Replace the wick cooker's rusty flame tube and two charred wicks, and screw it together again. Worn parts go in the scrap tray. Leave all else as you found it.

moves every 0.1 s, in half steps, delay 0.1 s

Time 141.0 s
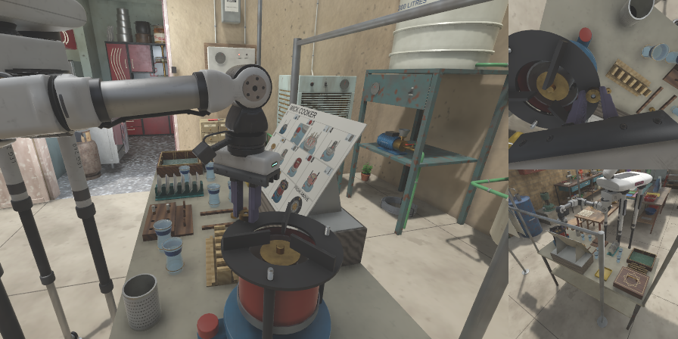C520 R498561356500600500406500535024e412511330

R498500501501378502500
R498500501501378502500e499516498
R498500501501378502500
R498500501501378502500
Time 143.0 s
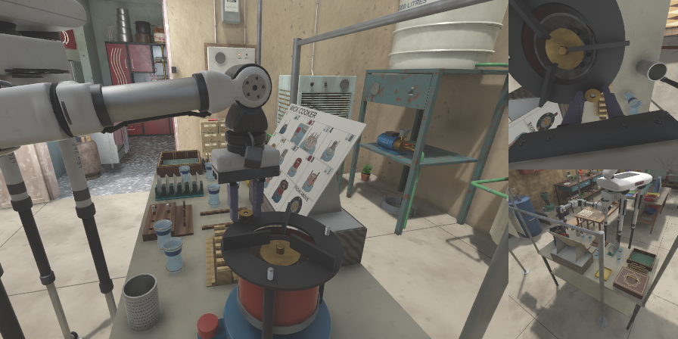C520 R498561356500600500401500483034e412513330

R500500500500614500500
R500500500500614500500
R500500500500612500500
R500500500499612498500e497498499
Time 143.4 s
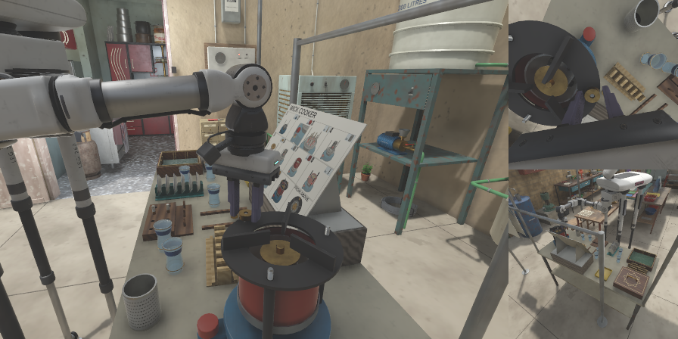C520 R498561356499600500416500554034e412511330

R500500500499614498500
R499500498500614500500
R499500498500614500500
R500500500500614500500
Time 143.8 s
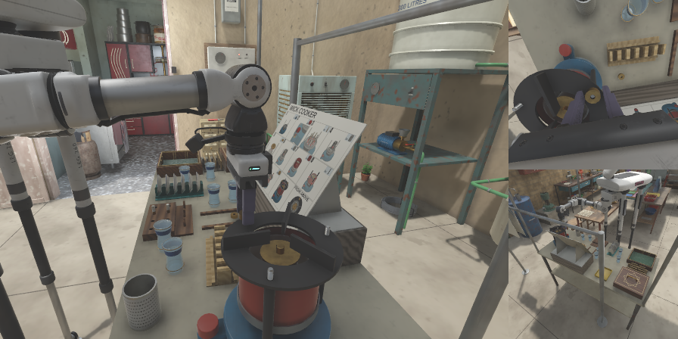C520 R498561356500600500483500599034e411509330

R500500500500614500500
R502500499500614500500
R501500502500614500500
R499500503500614500500
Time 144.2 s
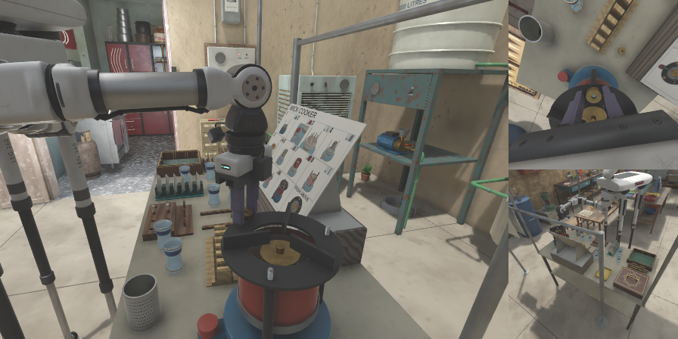C520 R498561355500600500562500578034e411506331

R500500500498606501466
R499500498500566500500
R500500500500524500500
R500500500500504500500
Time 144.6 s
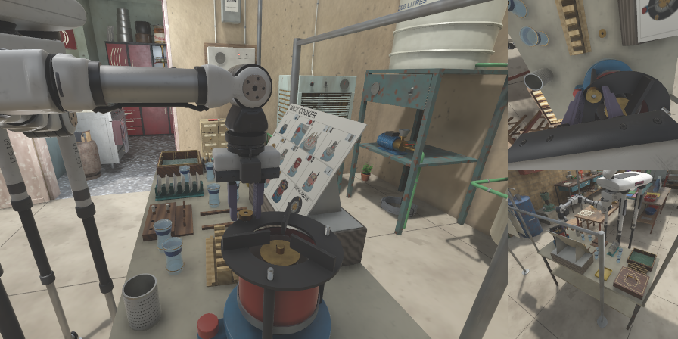C520 R498561356500600500598500519026e411503331

hold
hold
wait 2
R497500499500454500500
R497500499500406500500
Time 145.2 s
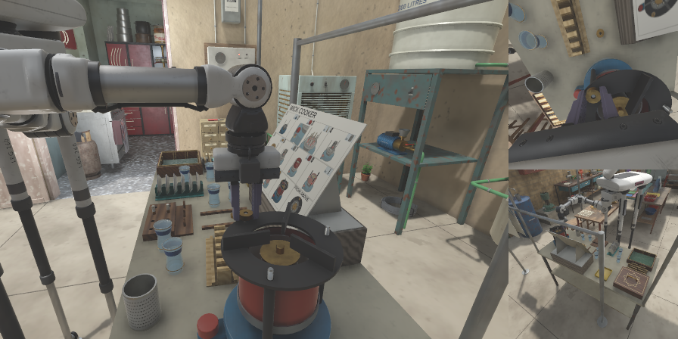C520 R498561356500600500598500518025e411503331

R499500498500386500500
R499500498500386500500
R499500498500386500500
R499500498500386500500
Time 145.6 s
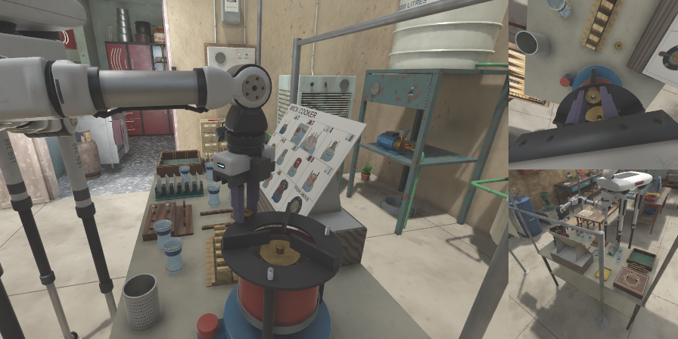C520 R498561356500600500551500586025e411506331

R500500500500386500500
R500498500500386500500e504518499
R500498500500386500500
R500498500500386500500
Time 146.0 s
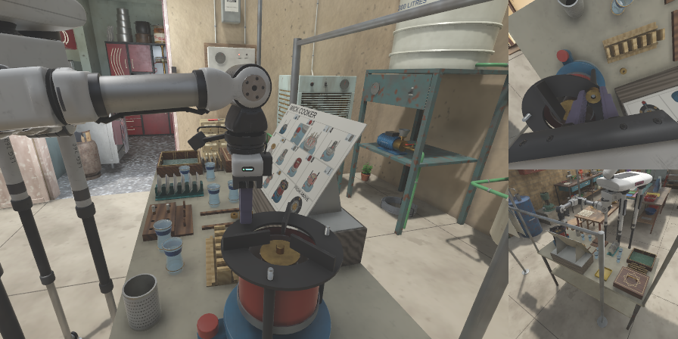C520 R498561356500600500481500598025e411509330

R500498500500386500500
R500498500500386500500
R501498502500386500500
R499498503500386500500
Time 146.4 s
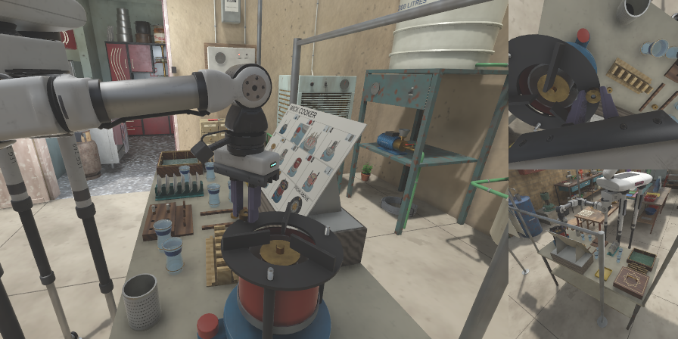C520 R498561355500600500414500552025e412511330

R499498503500386500500
R499498503501386502500
R499498503501386502500
R498500501500386500500
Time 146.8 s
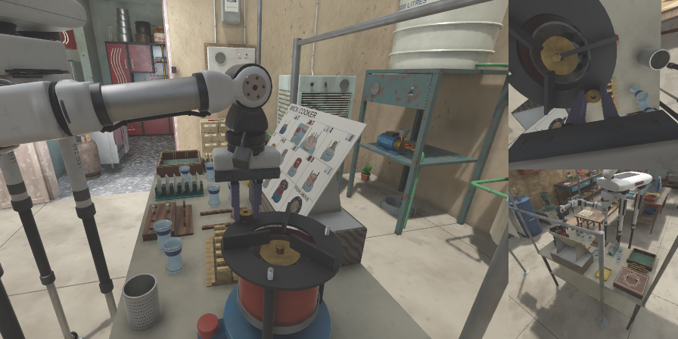C520 R498561356500600500404500471025e412513330

R498500501500386500500
R498500501501388502500
R498500501501388502500
R498500501500394500500
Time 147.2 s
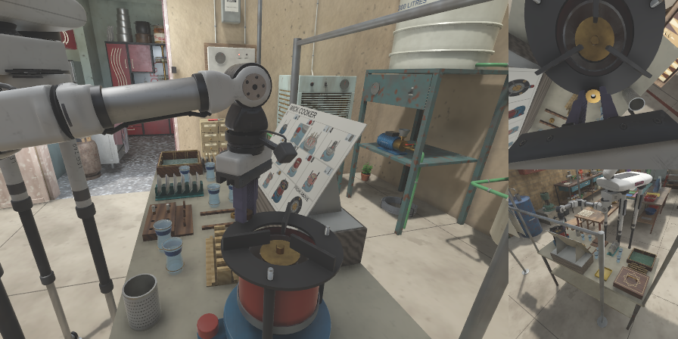C520 R498561356500600500457500410024e412514330

R498496501500432500500
R498490501
hold
R498496501500500500500
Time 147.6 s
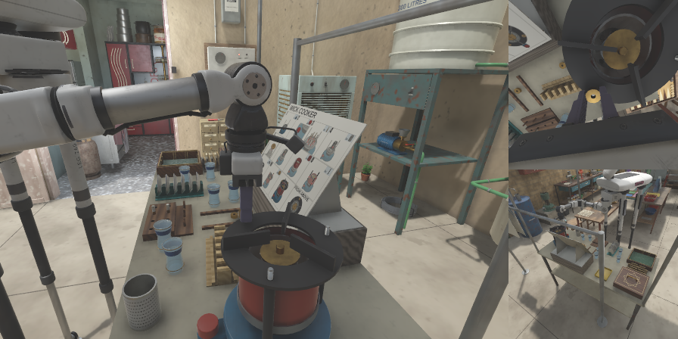C520 R498560356500600500506500400024e412515330

hold
hold
R497486503
R496470506
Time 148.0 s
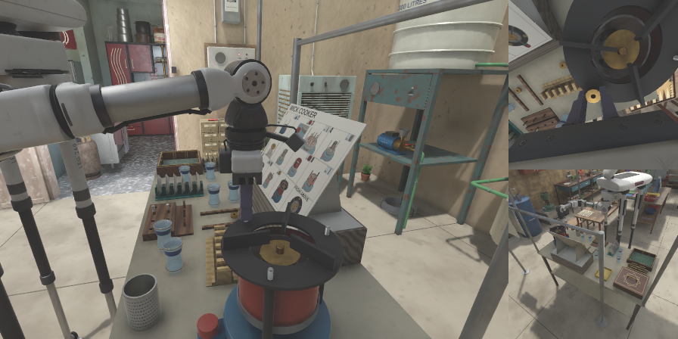C520 R498559356500600500507500400024e412515330

R489462528501506502500
R482466549500514500500e506488504
R474480575500526500500e502472506
R468496593500536500500e501458508
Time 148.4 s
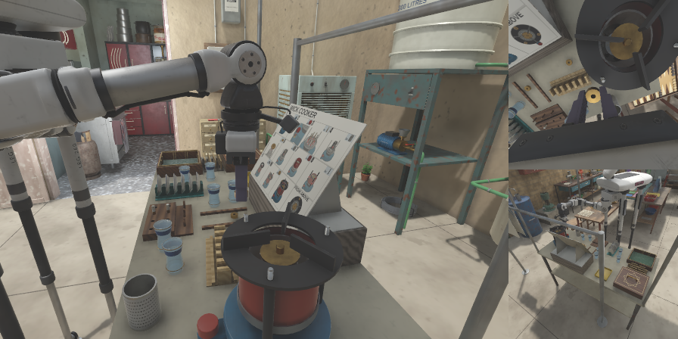C520 R495552363500600500500500400024e413512331

R464516598500544500500
R461534597501548502500
R463548592503548501500
R466552589502548499500
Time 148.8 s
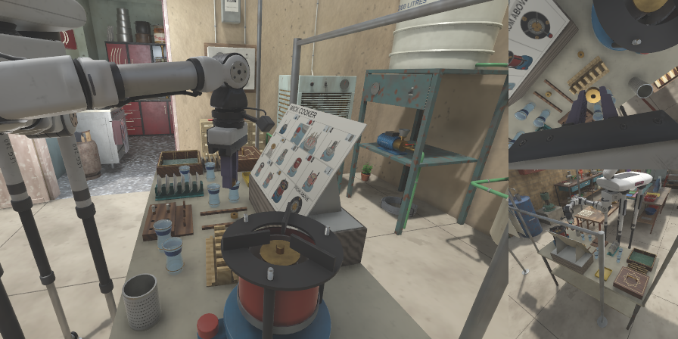C520 R487558386500600499464499407024e415507333

R468554588502548499500
R468556588500548500500
R470560586500548500500
R471562585500548500500
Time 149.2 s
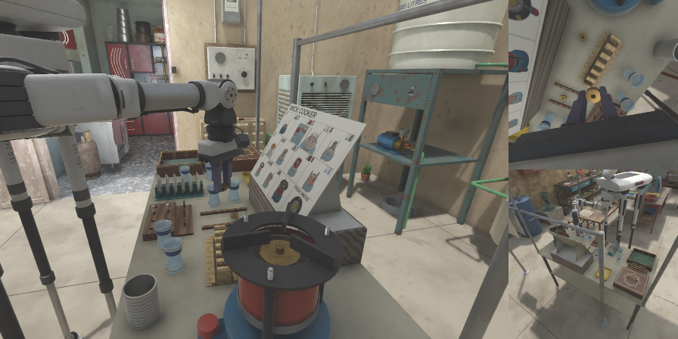C520 R481570405500600499434499425024e422509336

R469564584502548499500
R470566581502548499500
R471568579502548499500
R471570577500548500500
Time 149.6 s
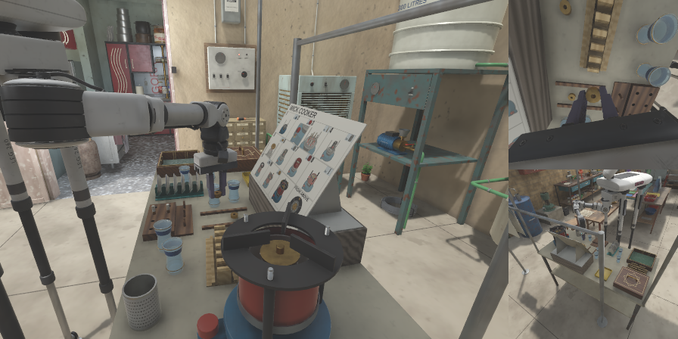C520 R475583420500600500414500449024e430512341

R470574575500548500500
R475576571502546499500
R479578559502536499500
R485576542500526500500
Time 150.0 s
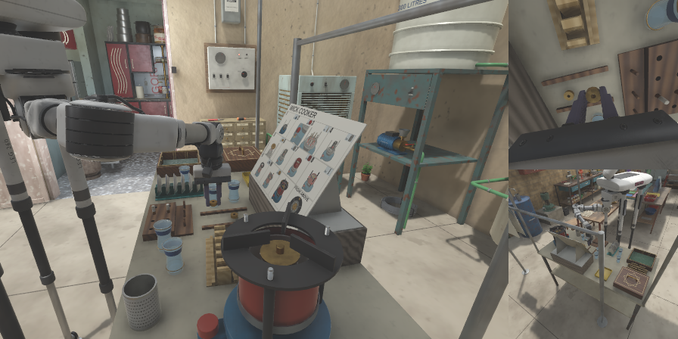C520 R470599436500600500402500480024e441519351

R493564522500514500500e514546520
R497548510
R499536503
R500528500499500498518
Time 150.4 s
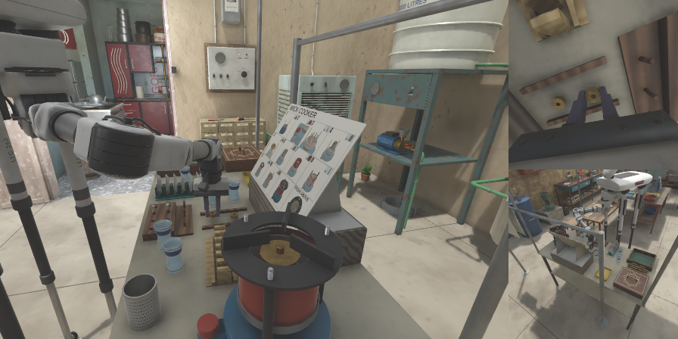C520 R468613440499600500401499489024e446530357

R502516499
hold
hold
hold
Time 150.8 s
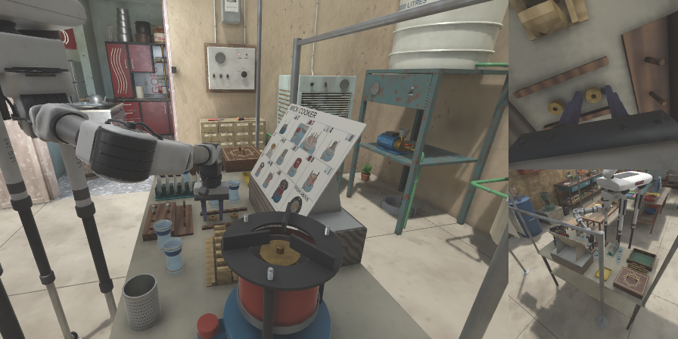C520 R469615440500600499401500489042e446531357

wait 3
R502476499
R505450496500500500488
R513432478500498500500
R522426460501494502500
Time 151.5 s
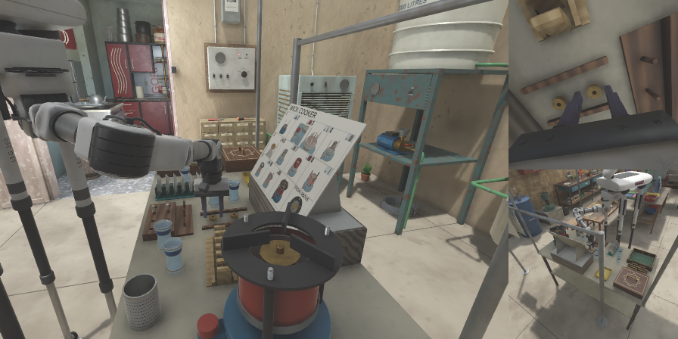C520 R469609440500600499401500489042e445527356

R529424440501490502500
R536426429500486500500
R540430422500484500500
R540432417500482500500e450470456
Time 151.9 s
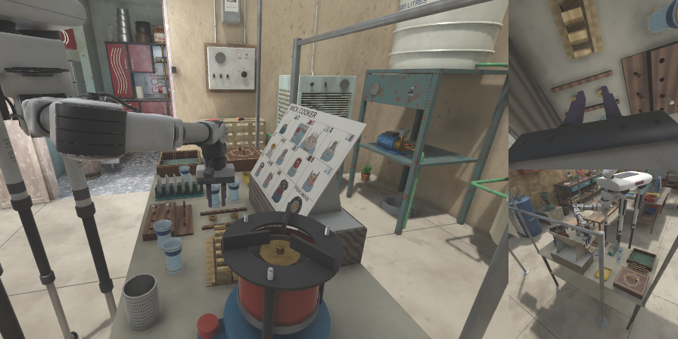C520 R476592426500600500402500480030e435515345

R541434415500482500500
R543436414500484500500
R544438416500484500500
R543440414498482501500
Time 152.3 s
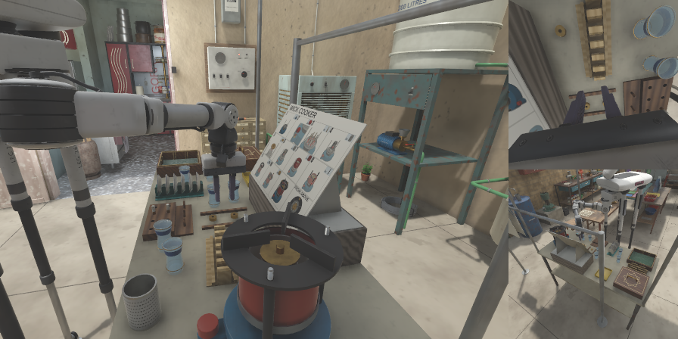C520 R484578408500600500405500468030e425510338

R542440412498482501500
R544442411500482500500
R546446409500482500500
R546448409498482501500
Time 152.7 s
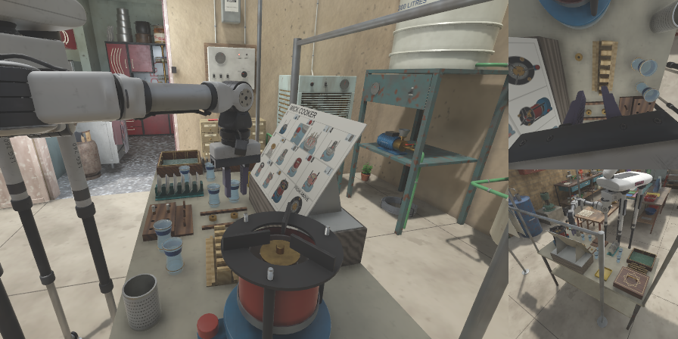C520 R492566392500600500410500457030e421506336

R545446407498484501500
R545446407500484500500
R544450405499482498500
R545456403499482498500
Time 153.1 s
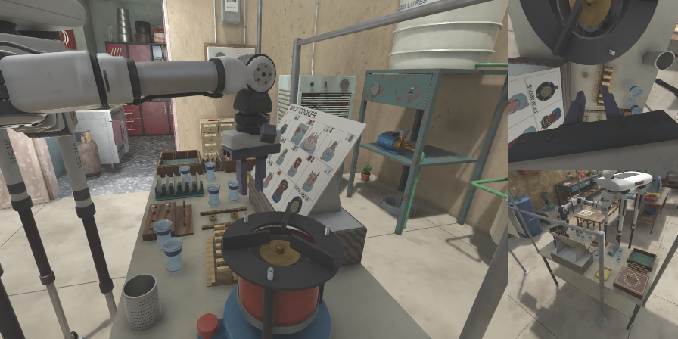C520 R502555372499600500416500446030e419503336

R547470402498482501500
R549488401498482501500
R547510402497486499500
R544526405499488498500
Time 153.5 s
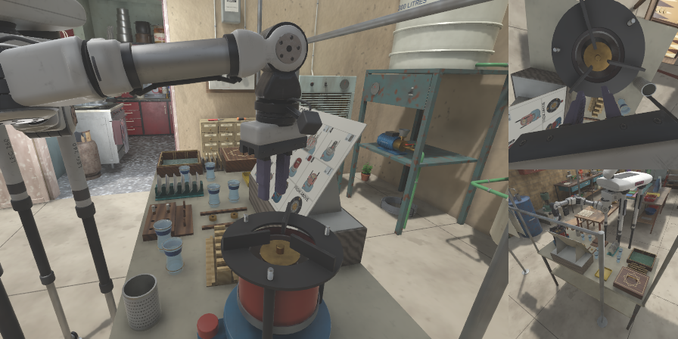C520 R511548351499600500424500435030e423503338

R535530426
R526526450497496499500
R515516477
hold
